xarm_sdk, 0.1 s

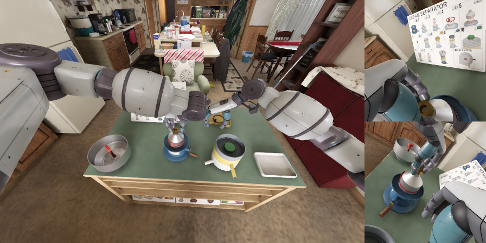R 649 -176 980, 0 0 -100, 26 97 0, 56, tips 21 20 153, 30 96 155, 6 96 154. L 617 33 974, 0 0 -100, -64 -77 0, 31, tips 22 -32 153, 30 -84 154, 6 -83 154. Base. Head 0 45. Camera 191 0 1458, 71 0 -71, 0 -100 0
right.set_servo_cartesian([649.1, -176.3, 979.5, 179.9, 0.1, 165.1])
right.set_gripper_position(398)
right.move_thumb(21.4, 19.9, 153.2)
right.move_index(29.9, 96.2, 154.8)
right.move_middle(5.9, 95.9, 154.3)
left.set_servo_cartesian([617.1, 33.3, 974.4, -180.0, 0.1, -39.7])
left.set_gripper_position(224)
left.move_thumb(21.9, -31.6, 153.5)
left.move_index(29.9, -83.8, 154.2)
left.move_middle(5.8, -83.0, 154.3)
base.move(0.0, 0.0, 0.0)
head.move(0.1, 44.9)

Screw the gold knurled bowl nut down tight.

right.set_servo_cartesian([649.1, -176.0, 979.5, 179.9, 0.1, 165.1])
right.set_gripper_position(400)
right.move_middle(5.9, 96.2, 154.0)
left.set_servo_cartesian([617.1, 33.4, 974.3, -180.0, 0.1, -39.7])
left.set_gripper_position(77)
left.move_thumb(23.6, -52.0, 147.6)
left.move_index(29.9, -72.5, 151.4)
left.move_middle(5.8, -76.4, 152.6)
